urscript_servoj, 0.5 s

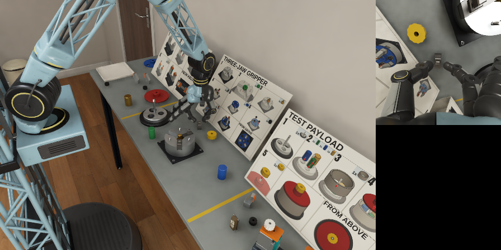R joints 20 36 20 114 -21 33 -139, 652 -36 56, 0 1 -100, -89 45 0, 22, tips 0 -24 176, 30 125 157, 0 22 178, -30 124 157. Torso joints 537. Camera 157 -909 784, 36 71 -61, 90 -45 0
servoj([0.3423, 0.6272, 0.3470, 1.9959, -0.3623, 0.5786, -2.4283])
rq_move(218)
set_thumb([0.000, -0.024, 0.176])
set_index([0.030, 0.125, 0.157])
set_middle([0.000, 0.022, 0.178])
set_ring([-0.030, 0.124, 0.157])
set_torso([0.537])

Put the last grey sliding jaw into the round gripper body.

servoj([0.3329, 0.6477, 0.3346, 1.9994, -0.3771, 0.5522, -2.4155])
rq_move(217)
set_index([0.030, 0.124, 0.157])
